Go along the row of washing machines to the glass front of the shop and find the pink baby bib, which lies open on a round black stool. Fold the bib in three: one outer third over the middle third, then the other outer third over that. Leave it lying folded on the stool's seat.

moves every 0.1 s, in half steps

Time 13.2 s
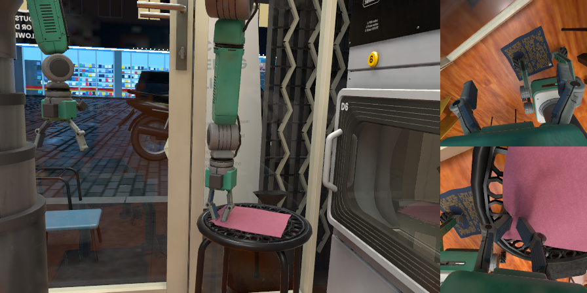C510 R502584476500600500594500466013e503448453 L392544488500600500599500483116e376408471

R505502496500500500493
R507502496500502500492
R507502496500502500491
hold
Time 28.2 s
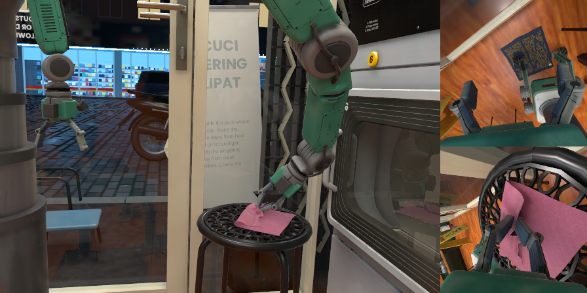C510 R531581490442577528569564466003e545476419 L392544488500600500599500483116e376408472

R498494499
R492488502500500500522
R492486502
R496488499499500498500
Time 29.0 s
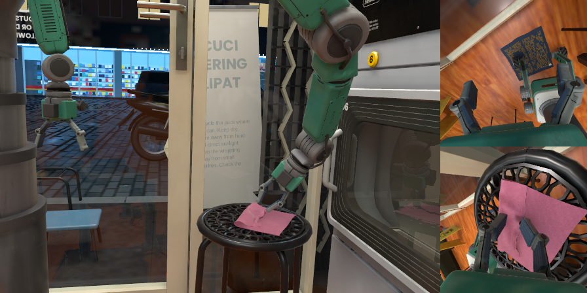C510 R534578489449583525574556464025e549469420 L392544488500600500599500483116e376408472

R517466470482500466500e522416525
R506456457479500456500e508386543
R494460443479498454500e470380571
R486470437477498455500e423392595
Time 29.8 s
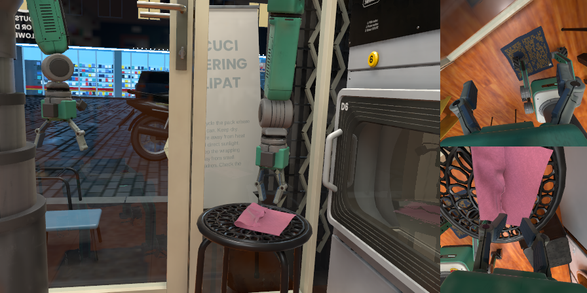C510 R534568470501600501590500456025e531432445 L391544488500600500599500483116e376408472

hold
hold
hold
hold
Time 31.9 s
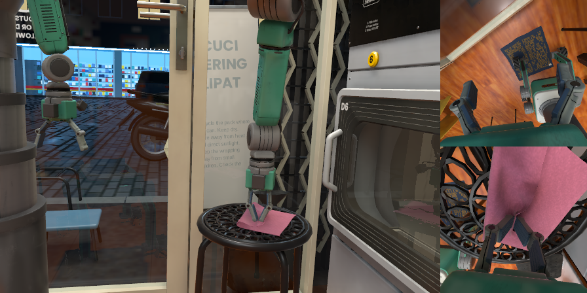C510 R528583475500600500597500476003e526449445 L392544488500600500599500483116e376408471

hold
R496496499
hold
hold
hold
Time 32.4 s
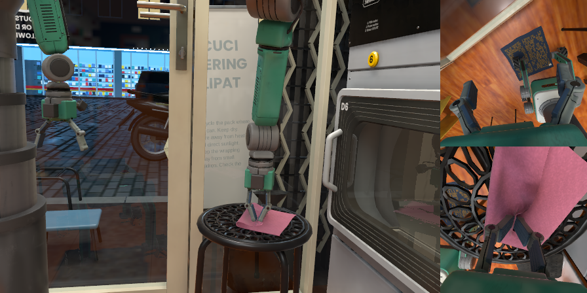C510 R527583476500600500597500475003e526449445 L392544488500600500599500483116e376408471

R497490497500506500500
R496482493500512500500
R493480491502514499500
R490482488500514500500
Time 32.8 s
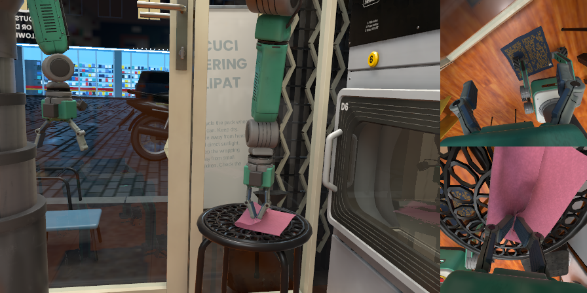C510 R526581474500600500595500469003e525446446 L392544488500600500599500483116e376408471

R492490486500516500500
R496496485500516500500
R498502484500514500500
R499506488500512500500
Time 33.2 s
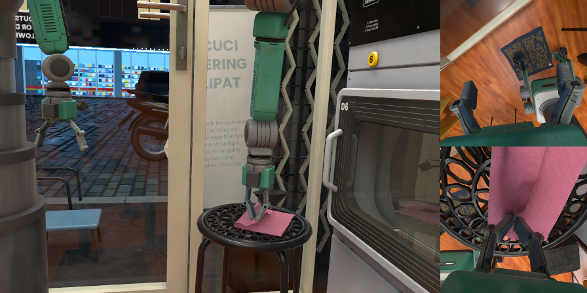C510 R525581471500600500590500457003e524445447 L392544488500600500599500483116e376408471

R498508492
R499504496
R500500500
hold
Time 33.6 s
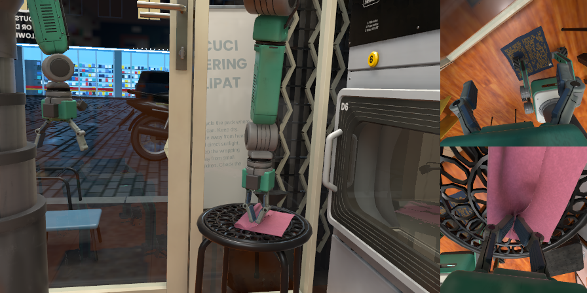C510 R525583471499600500590501455003e524446447 L392544488500600500599500483116e376408471

hold
hold
R496488499499494498500
R492480500499486498500
R487478504
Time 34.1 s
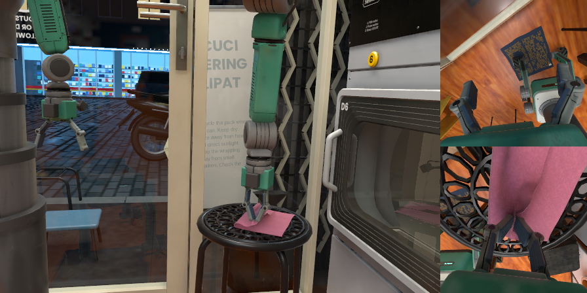C510 R525582471500600500591500459003e523444448 L392544488500600500599500483116e376408471

R485484506
R483492507
R486498508
R493504504
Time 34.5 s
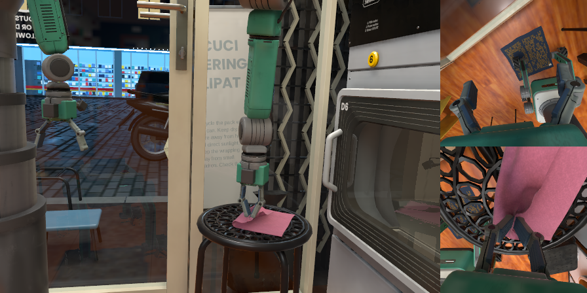C510 R522580473500600500592500461003e520443449 L392544488500600500599500483116e376408471

R499510498502498499510
hold
R503500497500500500521
R507496496
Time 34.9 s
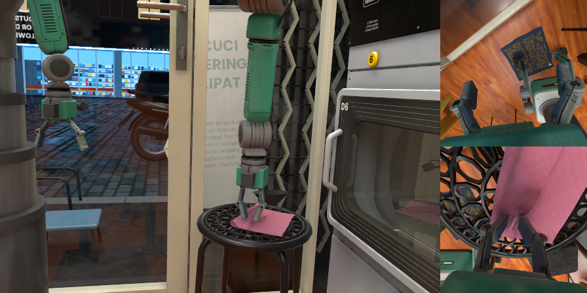C510 R522581472500600500592500462024e521445448 L392544488500600500599500483116e376408471

R509494495
R507488496
R505482496
R510474493
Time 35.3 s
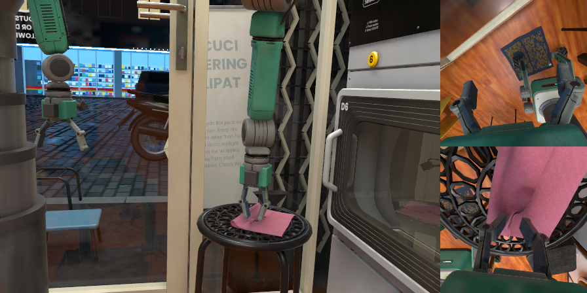C510 R524580472500600500592500462025e522444448 L392544488500600500599500483116e376408471

R518468489
R532472482
R546482472
R554498470
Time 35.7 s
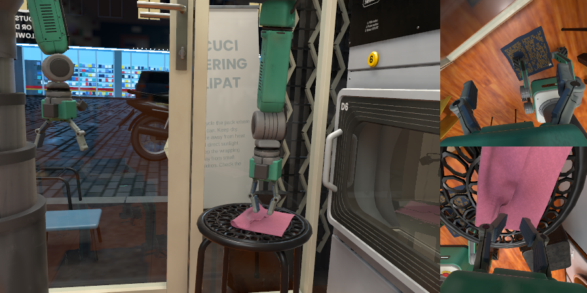C510 R530575469500600500592500462025e528438446 L392544488500600500599500483116e376408471

R550514471
R537526477
R523530485
R510524493
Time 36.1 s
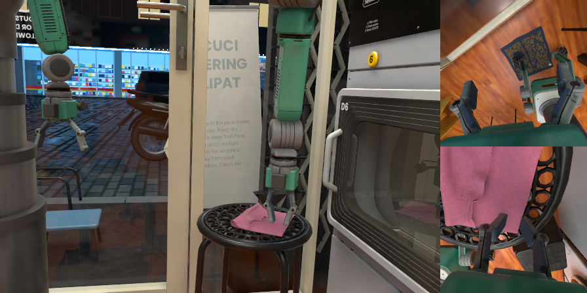C510 R540581464500600500592500462025e535444441 L392544488500600500599500483116e376408471

R505516496
hold
hold
R498496499
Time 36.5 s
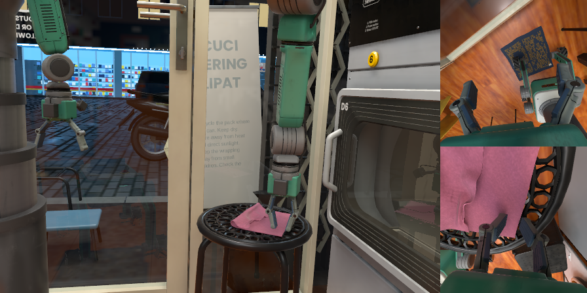C510 R541583463500600500592500462025e536447441 L392544488500600500599500483116e376408471

hold
hold
R496498499
R494500500
R494500500
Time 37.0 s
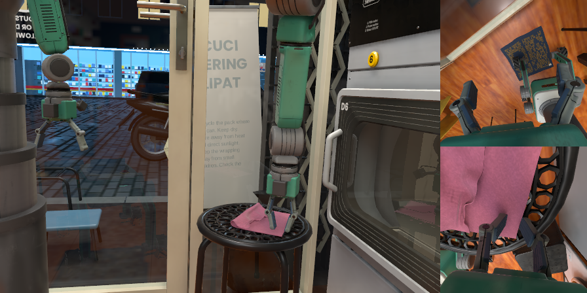C510 R540584463500600500592500462025e535447441 L392544488500600500599500483116e376408471

R498500501
R500500500
R499502498500500500494
R498502499
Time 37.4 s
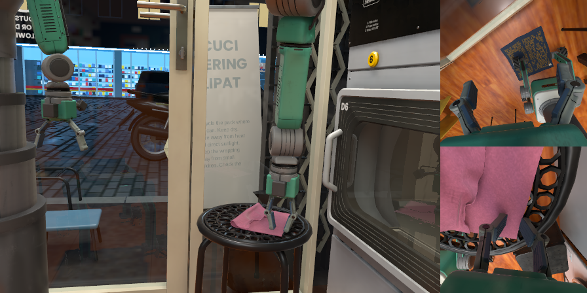C510 R540584464500600500592500462024e535448441 L392544488500600500599500483116e376408472

R498500499499500498490
R496500499499500498490
R496500499499500498492
R494500500
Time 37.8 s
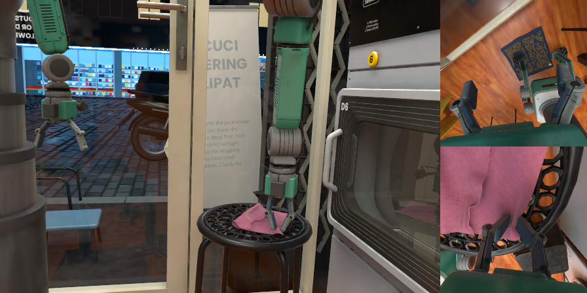C510 R539584464501600500592499462014e534448441 L392544488500600500599500483116e376408471

R492500502500500500492
R492500502
R492500502
R492500500
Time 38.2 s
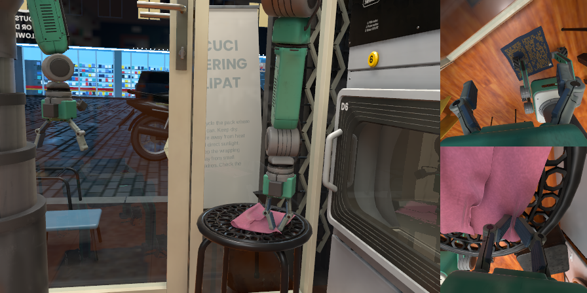C510 R538584464501600500592499462010e533448442 L392544488500600500599500483116e376408471

R494500500500500500494
hold
hold
hold
R496488499494500485490
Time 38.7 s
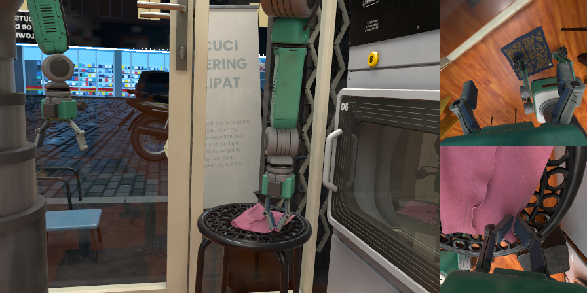C510 R538584464500600500592500461004e533448442 L392544488500600500599500483116e376408471

R492480500488500472500
R489474505486500465500
R489474505485500463500
R488472510485500463500
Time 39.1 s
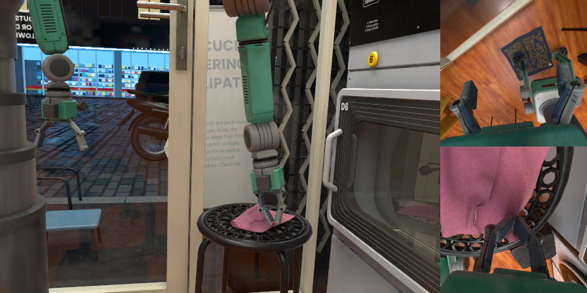C510 R536581465523597490589475463003e507446452 L392544488500600500599500483116e376408472

R484474511486500465500
R481474514486500465500
R479476512486500465500
R475478513487500468500
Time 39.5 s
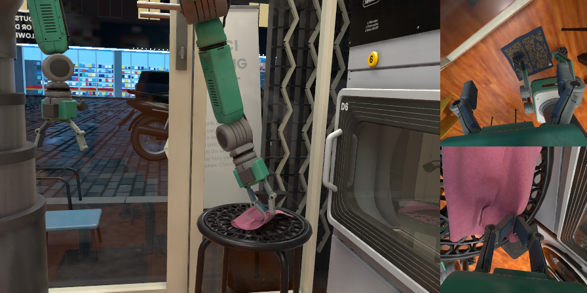C510 R532576468547586480579449467003e485450454 L392544488500600500599500483116e376408471

R472482512489500474500e454530490
R476486511493500481500e475522493
R483492507497498488500e491518496
R490496503498498494500
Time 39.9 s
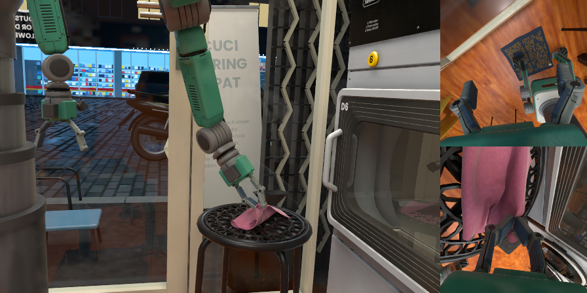C510 R527573470559577476571436470003e477454452 L392544488500600500599500483116e376408471

R496498499499500498500
hold
hold
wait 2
R501496498
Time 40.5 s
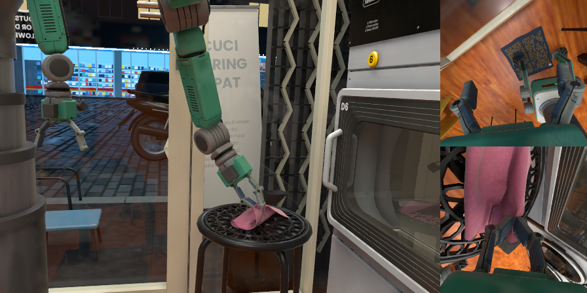C510 R527573471560576476571436471003e477455452 L391544488500600500599500483116e376408471

R503496497
hold
hold
hold
R491502507
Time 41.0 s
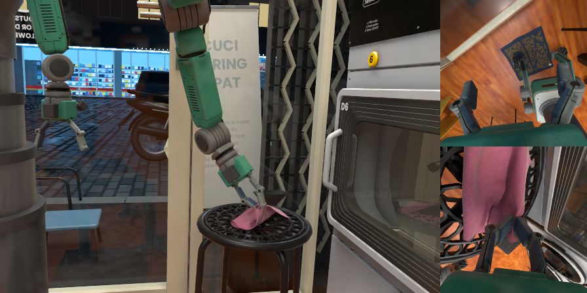C510 R527573470560576476571436471003e477455452 L391544488500600500599500483116e376408471

R483504513e510516497
R477506515499500498500e515518496
R475506513
R471506508
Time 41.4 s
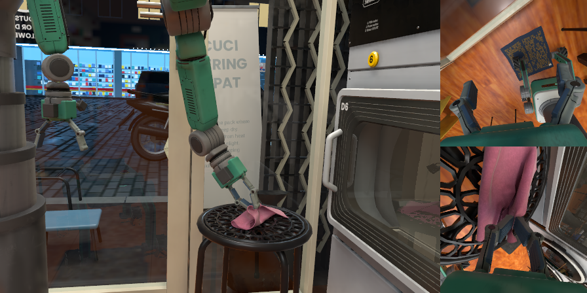C510 R523575474560576475570435471003e478457452 L392544488500600500599500483116e376408471

R469506500e503514497
R474508497
R481510497
R484512496
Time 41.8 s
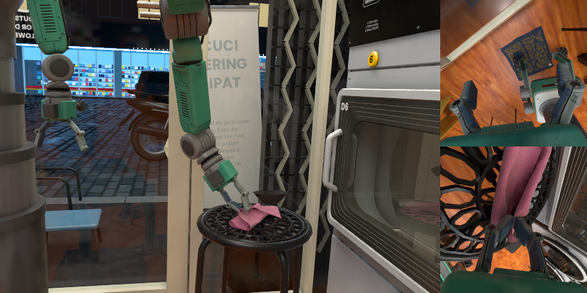C510 R518577474560576475570435471003e478460451 L391544488500600500599500483116e376408471

R493510496
hold
hold
hold
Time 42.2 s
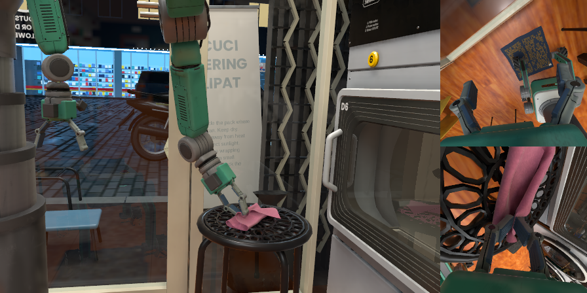C510 R516580473560576475570435471003e477462450 L391544488500600500599500483116e376408471

R499498498
hold
hold
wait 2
R503492497500502500511
